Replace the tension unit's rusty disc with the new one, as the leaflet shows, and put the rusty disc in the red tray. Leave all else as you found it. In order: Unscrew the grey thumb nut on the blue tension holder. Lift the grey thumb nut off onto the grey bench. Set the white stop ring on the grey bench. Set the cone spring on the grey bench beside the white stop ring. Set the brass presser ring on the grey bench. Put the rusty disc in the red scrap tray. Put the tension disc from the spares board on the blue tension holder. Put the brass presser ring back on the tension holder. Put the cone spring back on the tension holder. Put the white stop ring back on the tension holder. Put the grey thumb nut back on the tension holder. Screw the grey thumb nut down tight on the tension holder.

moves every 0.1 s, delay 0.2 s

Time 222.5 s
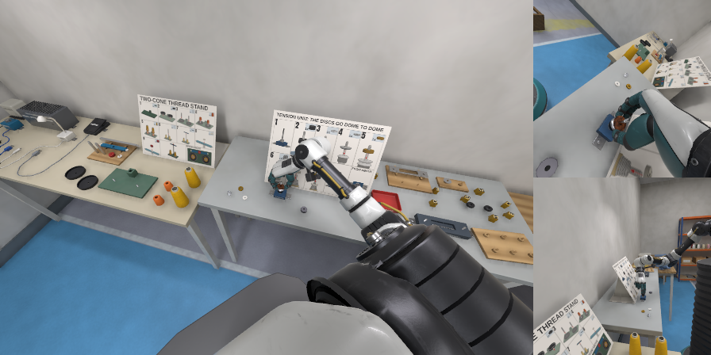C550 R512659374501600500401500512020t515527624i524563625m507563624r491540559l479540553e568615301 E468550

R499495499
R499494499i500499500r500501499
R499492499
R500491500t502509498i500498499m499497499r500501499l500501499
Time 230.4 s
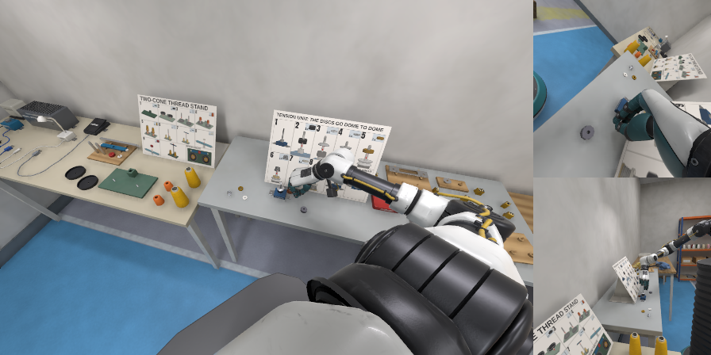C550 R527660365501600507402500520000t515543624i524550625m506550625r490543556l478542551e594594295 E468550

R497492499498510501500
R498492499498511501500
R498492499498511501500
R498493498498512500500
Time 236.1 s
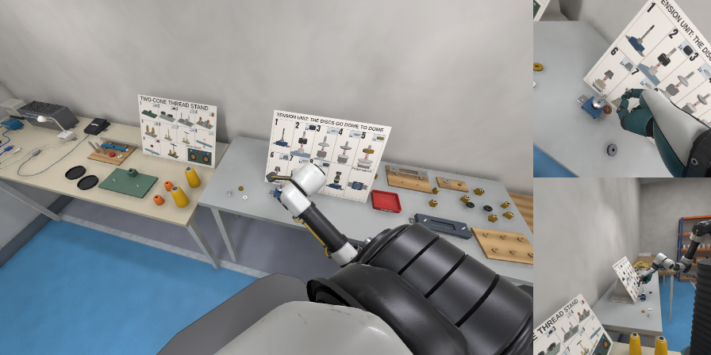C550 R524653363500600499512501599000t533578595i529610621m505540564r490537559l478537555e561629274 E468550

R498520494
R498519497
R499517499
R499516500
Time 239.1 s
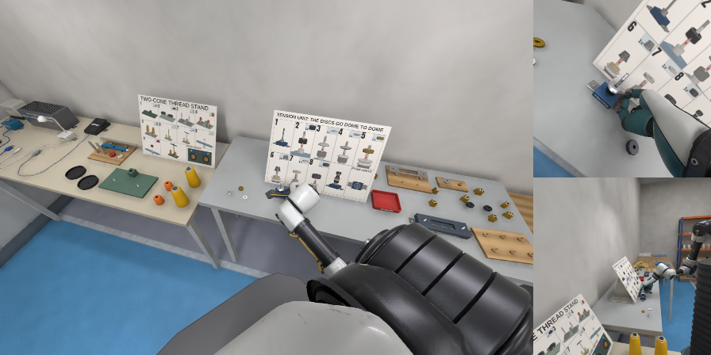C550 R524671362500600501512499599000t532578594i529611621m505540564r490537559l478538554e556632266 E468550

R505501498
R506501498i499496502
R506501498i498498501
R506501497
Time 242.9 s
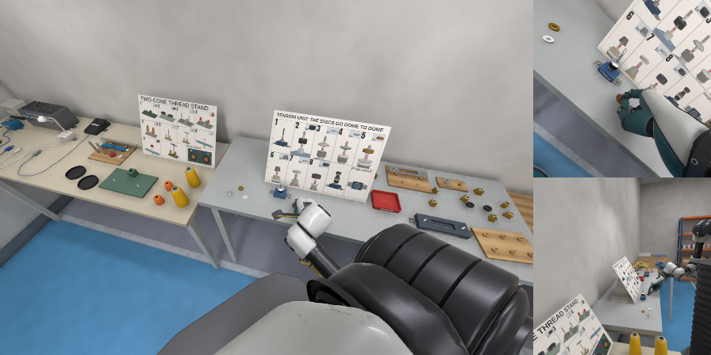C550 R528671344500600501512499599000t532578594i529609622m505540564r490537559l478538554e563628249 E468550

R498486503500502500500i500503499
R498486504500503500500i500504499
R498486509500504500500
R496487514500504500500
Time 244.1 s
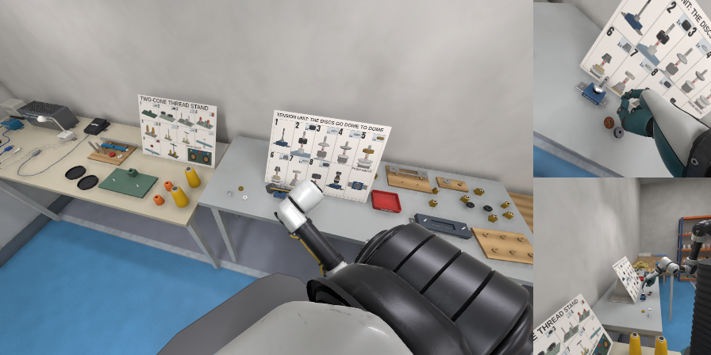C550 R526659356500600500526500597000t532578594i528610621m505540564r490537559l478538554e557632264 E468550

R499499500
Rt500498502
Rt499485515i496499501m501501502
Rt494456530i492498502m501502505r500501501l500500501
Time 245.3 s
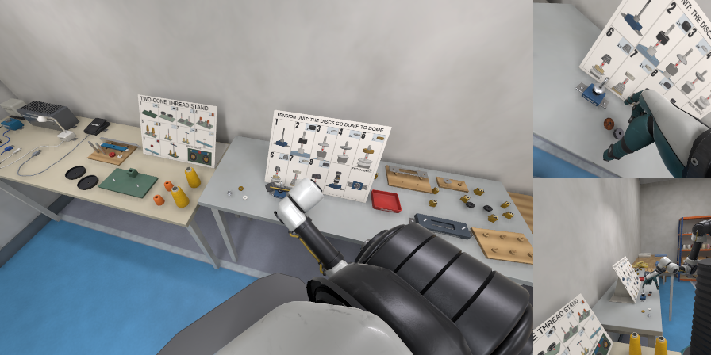C550 R526659356500600500526500597068t516491624i516605623m506543574r490540565l479539559e557632264 E468550

R499502502t500510501i499489502
R499505504t500503501i499490503
R500509506t500508502i500485502m500500498r500500498l500501498
R500511507t500509500i500491498m500501500r500500501l501500500
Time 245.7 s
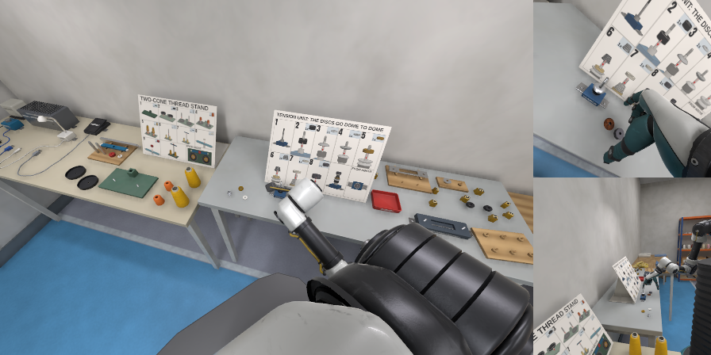C550 R526660356500600500526500597063t515493624i515599625m506543574r490540566l479539560e557632264 E468550

R499512506t500511498i500492492r500500501
R499513504t500508496i501490482m500500501l500500501
R499513502t500507491i501490484
R500513501t501511484i501492490
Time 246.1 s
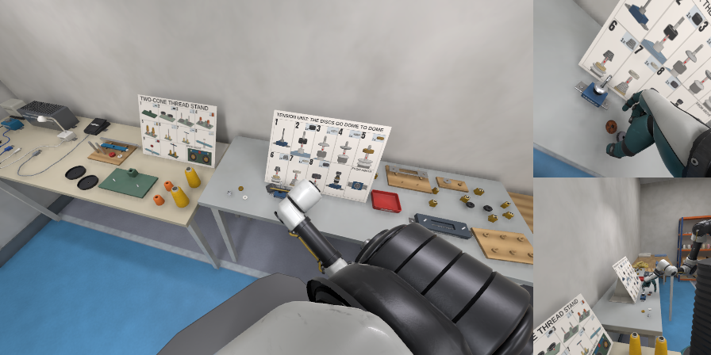C550 R526665359500600499526500597046t515503624i515585621m506544574r490540566l479539560e556632265 E468550

R499511501t501511486
R499509501t499505496i500499500
Rt499502501i501496499m500500498r500500498l501500498
R499501500t500501498i500499500m499500500r499500500l501500500
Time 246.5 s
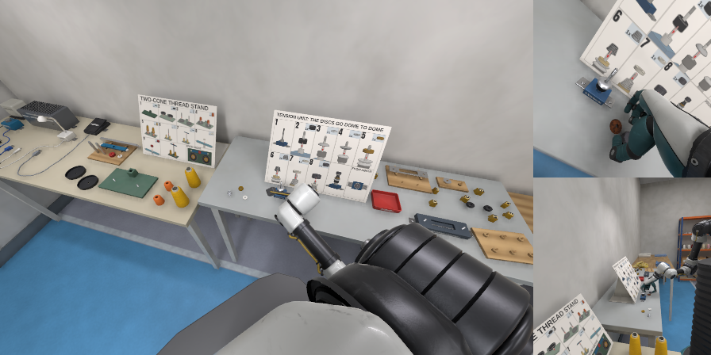C550 R527670359500600500526500597028t516516608i516575607m506544574r490540566l478539560e555632264 E468550

Rt500502498i500498500m500500499r500500499l500500499
Rt500504497i500497499m500500497r500500498l500500498
Rt501501498i500501500m500500501r500500501l500500501
Rt501500498i500501500r500500501l500500501
Rt501500499i500503501
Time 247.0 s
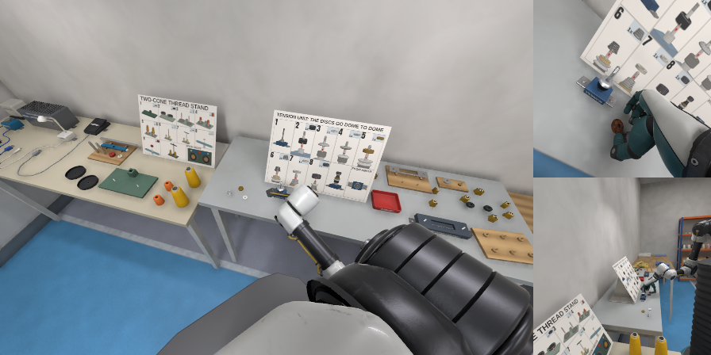C550 R527671360500600500526500597025t516518608i517572607m506544573r490540565l479539558e555632264 E468550

R499500499
R500503497
R500506496
R500506497
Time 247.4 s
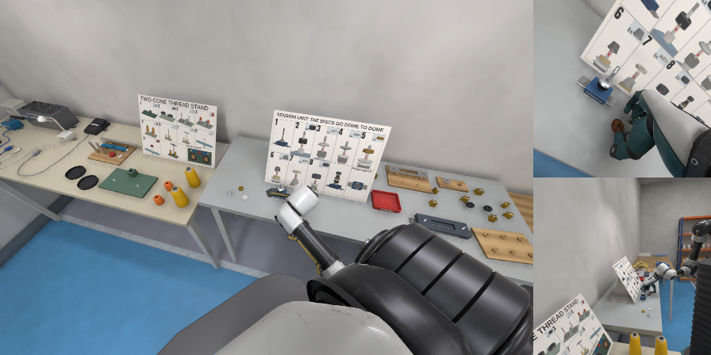C550 R527671360500600500526500597025t517519606i517574607m506544574r490540566l478539559e555632264 E468550

R499505499
R499504500
R499503500
hold
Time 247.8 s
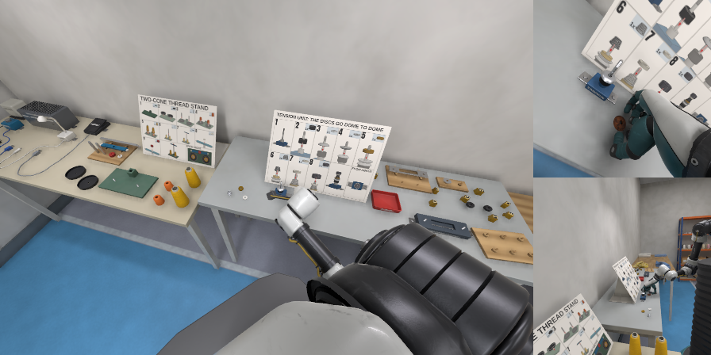C550 R527674359500600500526500597025t517519606i517575608m506544574r490540566l478539559e555632263 E468550

hold
Rt500504500i500495500
hold
hold
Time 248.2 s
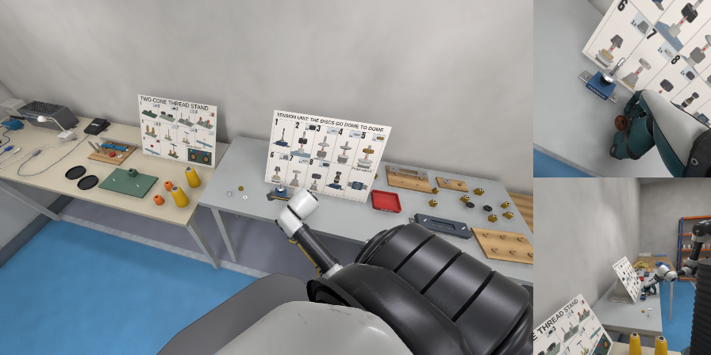C550 R527675359500600500526500597024t517520606i517574607m506544574r490540566l478539559e555632262 E468550

R499499500i500496500
Rt500502500i500496500
Rt500503500i500496500
Rt501503500i501496500
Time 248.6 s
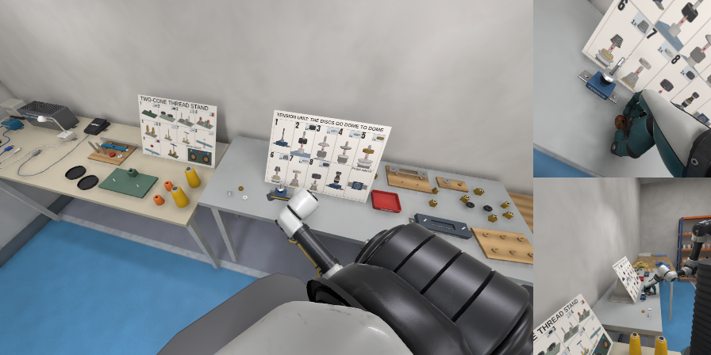C550 R527675359500600500526500597017t517524606i517569607m506544574r490540566l478539559e555632262 E468550

Rt501503500i501496500
Rt501503500i501496501
Rt500500499i500499500
Rt500503498i500497498m500500497r500500497l501500498
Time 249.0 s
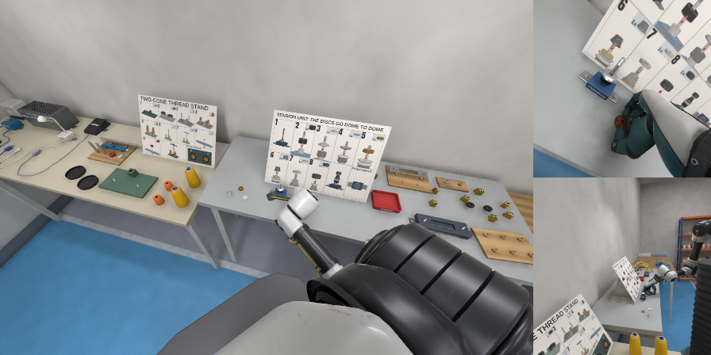C550 R527675359500600500526500597013t517526607i518565608m506543574r490540566l478539559e555632263 E468550

hold
Rt500504499i500496499m501500497r500500497l501500497
Rm501500497r500500497
Rm500500497l500500498
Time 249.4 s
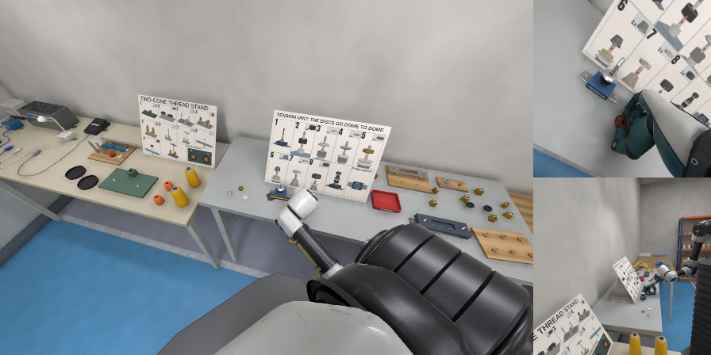C550 R527675359500600500526500597013t518527606i518565607m506543572r490540563l479539558e555632263 E468550

Rm500500497r500500497l500500498
hold
Rm500500497r500501498l500501498
R499498500
R499494500
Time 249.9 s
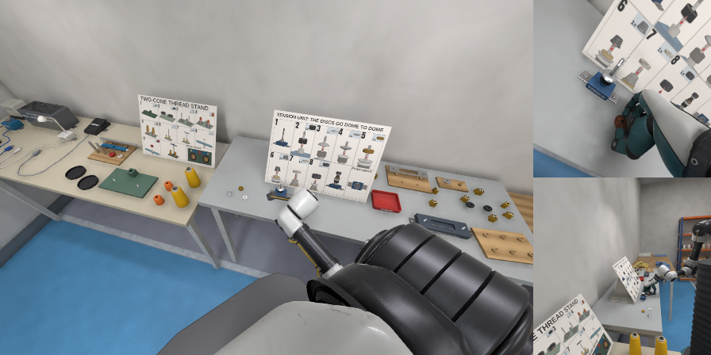C550 R527675359500600500526500597012t518527607i517565608m506544568r490540560l479539555e555632263 E468550

R499490500i501495498m500501498r500501499l500501499
R499488500t500504499i501496499
R499489499i500498500m500501499r499501499
R499489499t500502500i500498500
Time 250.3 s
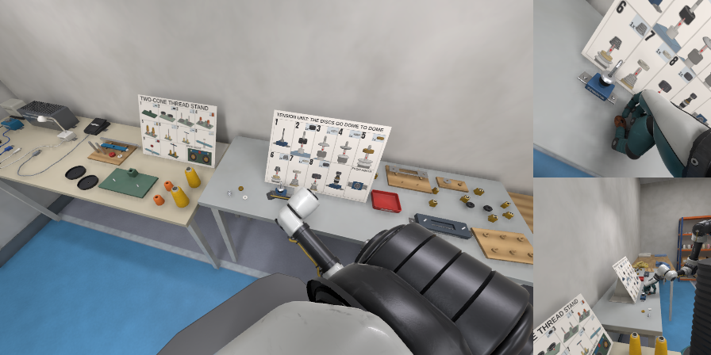C550 R527673359500600500526500597009t518529606i518562607m506544565r490541559l478541553e555632263 E468550

R499491500t500503501i500497501m500499510r500499508l501498507
R499495500t500503501i500497501
Rt500504501i500496501
Rt500504500i501496500r500500502
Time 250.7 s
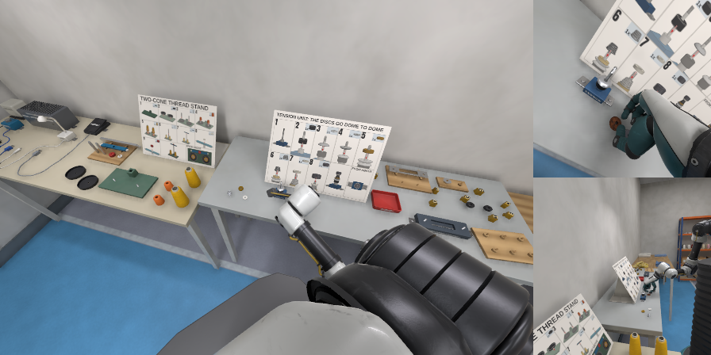C550 R527669358500600500526500597004t518532606i518559607m506544566r490541559l479540554e556632264 E468550

Ri501495500
Rt500503500i501495500
Rt500494500i499508500
R498500502t499482501i497522500
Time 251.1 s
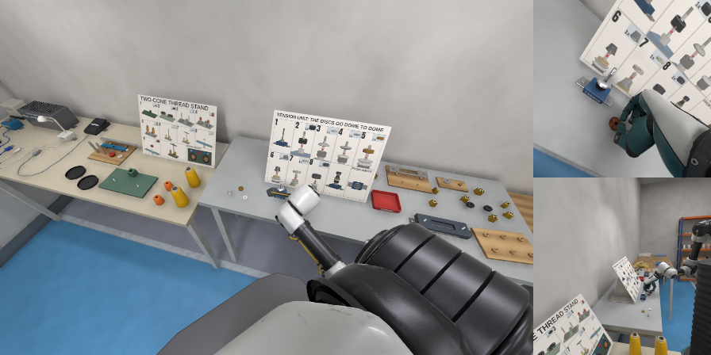C550 R527669359500600500526500597000t518537606i519554608m506543574r490540566l479539560e556632264 E468550

R498502503t499482500
R498507502t499488500
R499510500t499496499
R499510500
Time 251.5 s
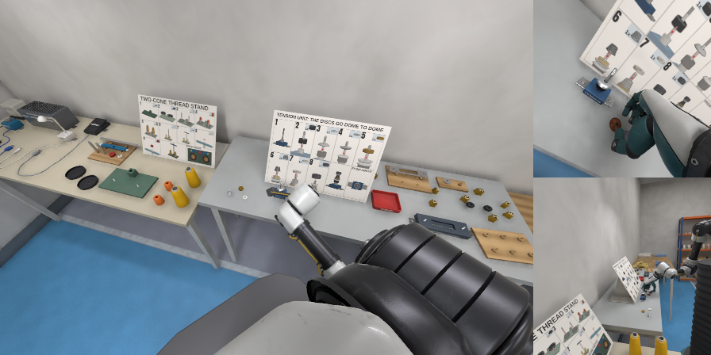C550 R527670359500600500526500597019t517523607i517571608m506544574r490540566l479539560e556632264 E468550

R499508500
R499506500
R499505500
R499504500
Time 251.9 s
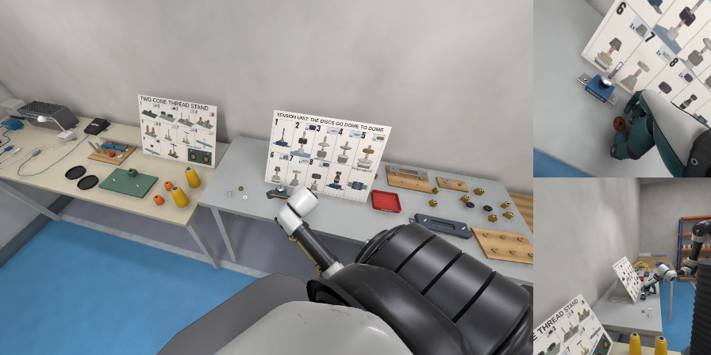C550 R527674359500600500526500597025t516519606i516574608m506544574r490540566l479539560e555632263 E468550

R499503500i500501500
R499503499
hold
Rt501504500i500496501
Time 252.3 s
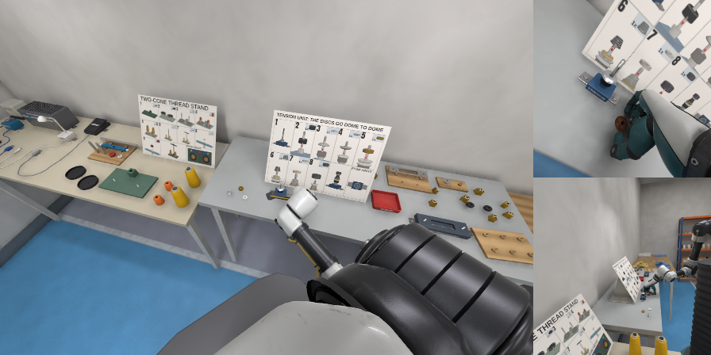C550 R527675360500600500526500597025t516519606i516574607m506544574r490540566l479539560e554633263 E468550

hold
hold
Ri501496501
Ri500496501
Rt500503501i500496501
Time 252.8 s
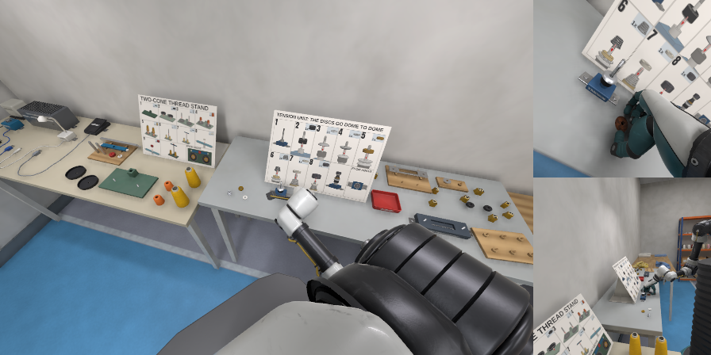C550 R527675360500600500526500597020t516522606i517571607m506544574r490540566l479539560e554633263 E468550

Ri500496501
Rt501504501i501496501
Rt501504500i501496500
Rt501504500i500496500
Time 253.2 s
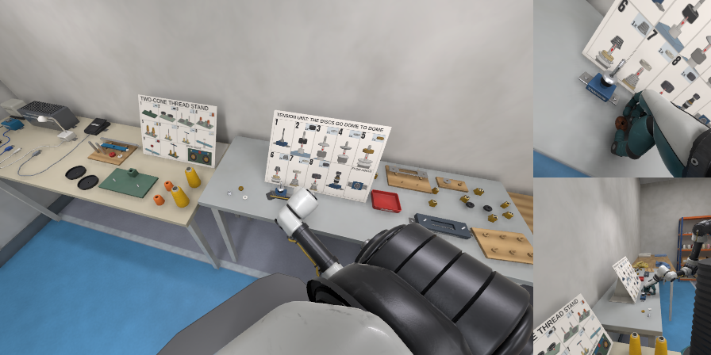C550 R527675360500600500526500597016t516524606i517567607m506544574r490540566l479539560e554633264 E468550

Rt501500500i499500500
Rt500502499i500497499m500500499r500500499l500500499
Rt501505498i501495498m500500497r500500497l500500497
hold
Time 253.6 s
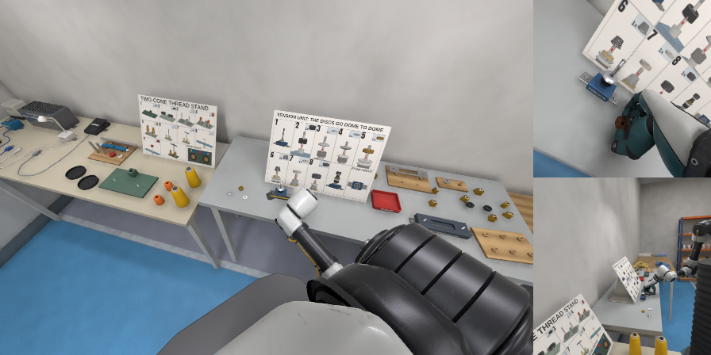C550 R526675360500600500526500597014t517525606i518565607m506544574r490540566l479539560e554633264 E468550

Rm500500497r500500497l501500497
Rm500500497r500500497l501501498
hold
Rm500500497r500500497l500500498
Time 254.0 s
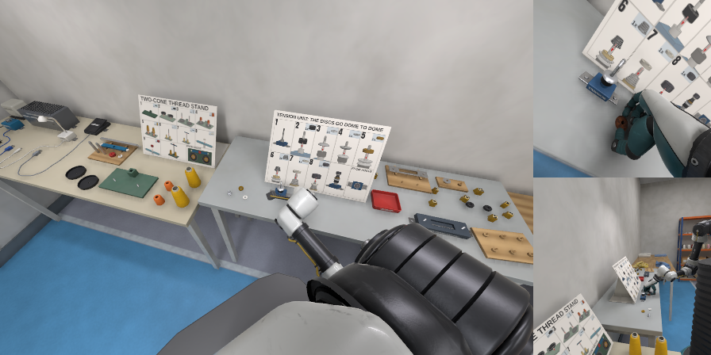C550 R527675360500600500526500597013t517526606i518565607m506544571r490540563l479539557e554633264 E468550

hold
Rm500500497r500501497l500500498
hold
Rt500504498m500500497r500501498l500501498
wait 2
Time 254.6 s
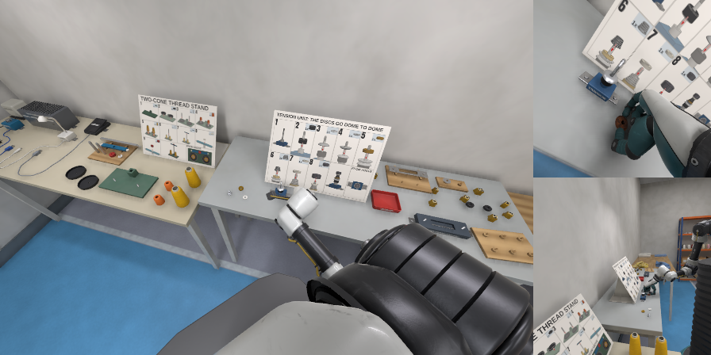C550 R527675360500600500526500597013t517526606i518565607m506544566r490541558l479540553e554633264 E468550

R499502500m500501498r499501499l500501499
R499500500
R499498500
R499495500
R499492500
R499490500t500504498i501494498r500501499
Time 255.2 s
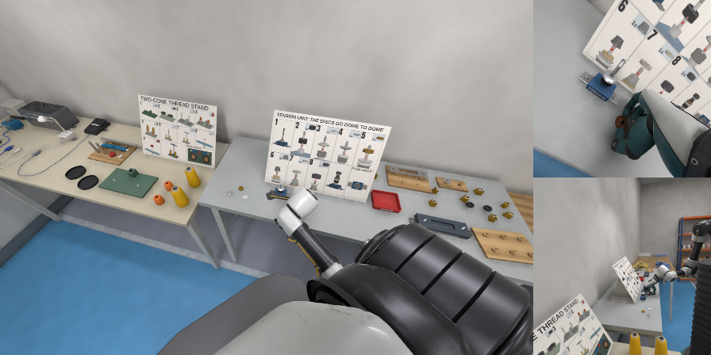C550 R526675360500600500526500597013t517527607i518565607m506545562r490542556l479542551e554633263 E468550

R499490501t500504500i500496500
R499490501i500497500
Rt500503502i500498503m500499512r500497510l500497509
Rt500503501i500498502
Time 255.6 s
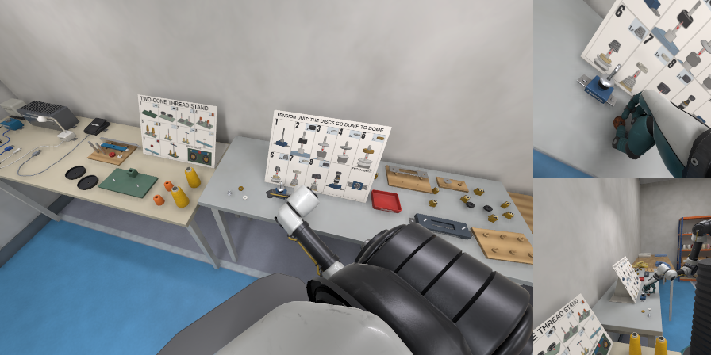C550 R527672359500600500526500597005t517531605i519558605m506545562r490543556l479542551e555632264 E468550

Rt500504501i500497502
Rt500504500i500495500
Rt500504500i500495500
hold
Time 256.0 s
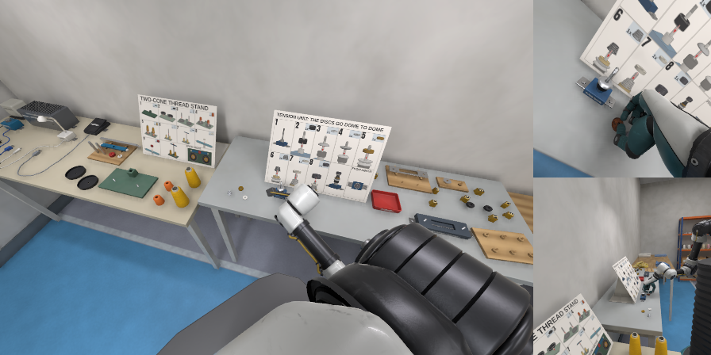C550 R527671360500600500526500597000t517535606i519556608m507543574r490540565l478538559e555632264 E468550

R500499499t500488500i498516500
R502500500t499481500i497524499
R502502500t499482501
R501505500
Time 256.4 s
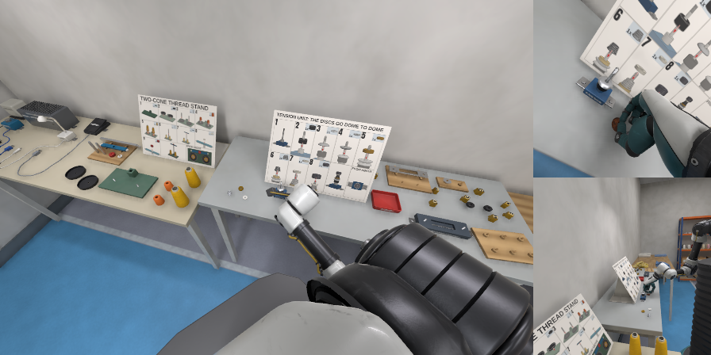C550 R527671360500600500526500597000t517536607i519555608m507544574r490540566l478539560e555632264 E468550

R500507500t500496500
R499508500t500499499
R499508500
R499506500
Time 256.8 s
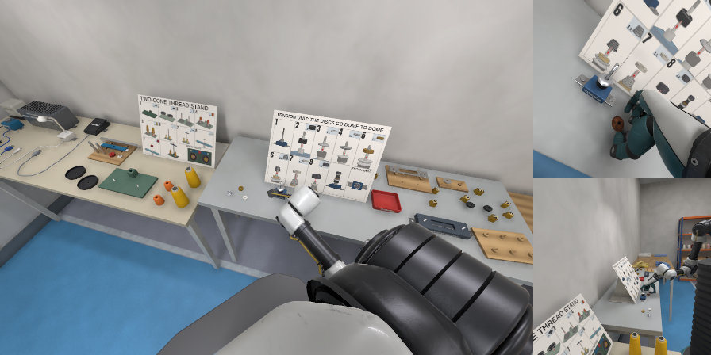C550 R527673360500600500526500597026t516519607i516576607m506544574r490540566l478539560e556632264 E468550

R499504500
hold
R499502499i500500501
Rt501505500i501496501
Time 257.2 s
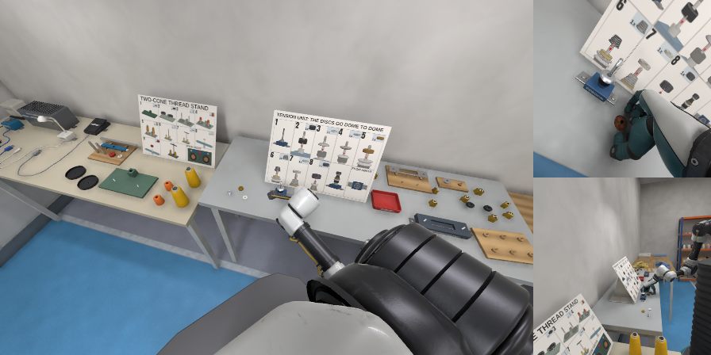C550 R528675360500600500526500597026t516518606i516575607m506544574r490540566l478539560e556632264 E468550

hold
Ri500495500
Ri500495500
hold
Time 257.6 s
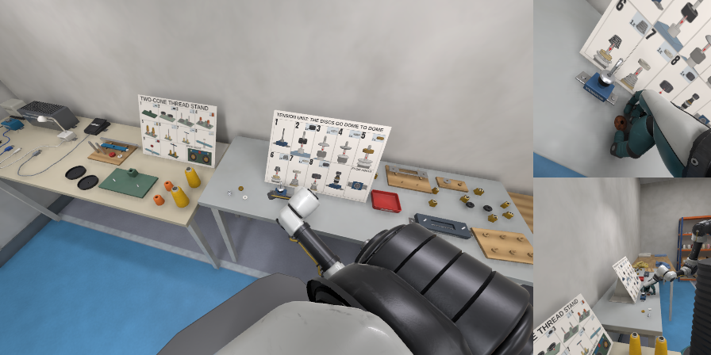C550 R527675360500600500526500597021t517522606i517573607m506544574r490540566l478539560e555632264 E468550

Ri500496501
Rt500503501i500496501
Ri500496501
Rt500504500i500496500
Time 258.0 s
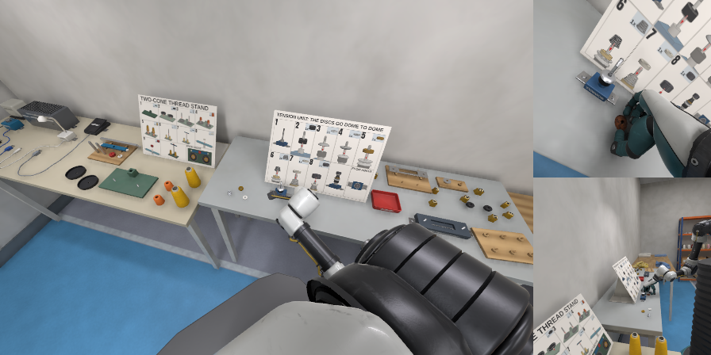C550 R527675360500600500526500597017t517523606i517568607m506544574r490540566l478539560e556632264 E468550

Rt501504500i501496500
Rt500501500i500500501
Rt501505498i501495498m500500499r500501499l501501499
Rt501511496i502489495m500500497r500500497l501500497
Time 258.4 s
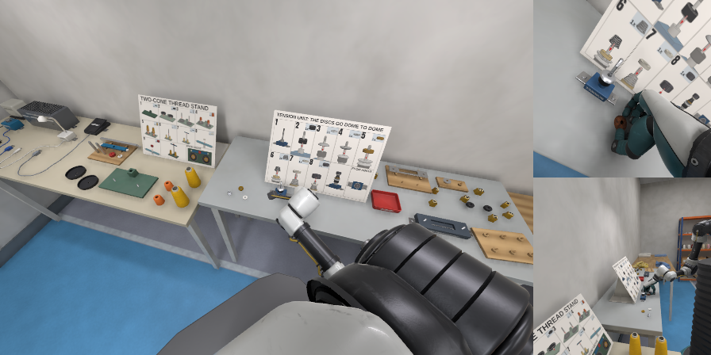C550 R527675360500600500526500597014t517526607i518565608m506544574r490540566l478539560e556632264 E468550

Rt501515494i502485493l501500497
Ri503485493m500500497r500500497l501500497
Rt501516493i503484492m500500497r500500497l501500497
Rm500500497
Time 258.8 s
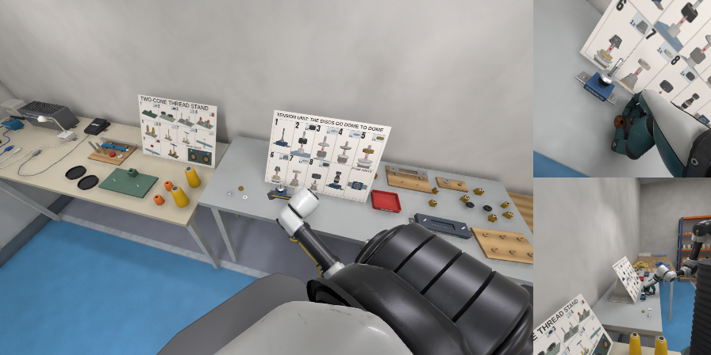C550 R527675360500600500526500597013t517526607i517565608m507544572r490540563l479539557e556632264 E468550

Rm500500497r500500497l500500498
hold
Rm500500497r500501497l500501498
hold
Rm500500497r500501498l500501498
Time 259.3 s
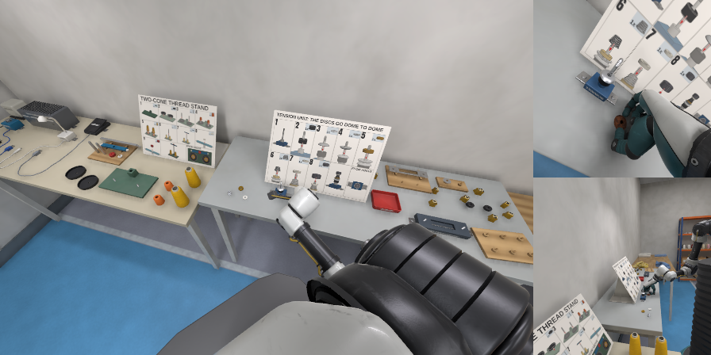C550 R527675360500600500526500597013t518527607i517565608m507544568r490540560l479539554e556632264 E468550

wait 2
Rm500501498r500501499l500501499
R499501499
hold
Rt500515493r500502499l500501500
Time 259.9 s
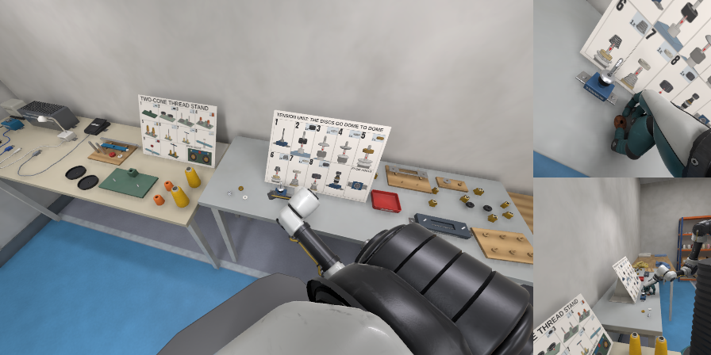C550 R527675360500600500526500597013t518527607i517565608m507545563r490541557l479541551e556632264 E468550

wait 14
R499500500
hold
R499500499
hold
R499499499
hold
R499498500
hold
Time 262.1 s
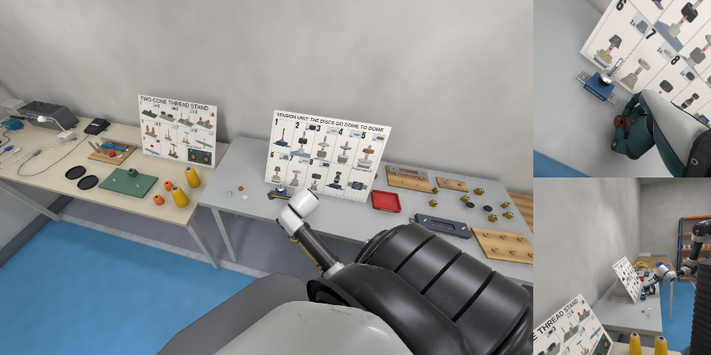C550 R527675360500600500526500597013t518527607i517565608m507545562r490543556l478542551e556632263 E468550

R499497500
R499497500
R499496500
R499496500
R499495500
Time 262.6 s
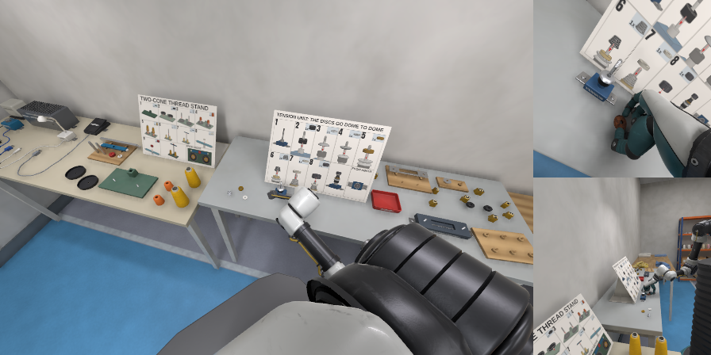C550 R527674360500600500526500597013t518527607i517565608m507545562r490543556l478542551e556632264 E468550

hold
hold
hold
R499497499
